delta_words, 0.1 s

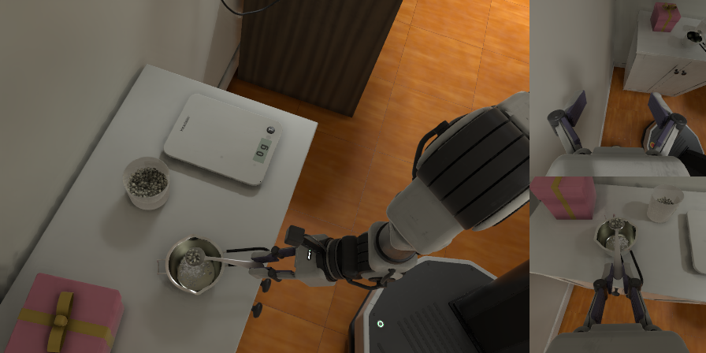R 80 861 291, -77 62 11, 14 -1 99, 15. L 307 679 -266, -76 62 21, 23 -4 97, 96. Camera 963, 9 88 47, 100 -10 0

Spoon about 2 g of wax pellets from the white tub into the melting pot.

R left 2 down 1 away 1 tipaway 1 ccw 1 tipright 4 close 14 L right 0 tipaway 0
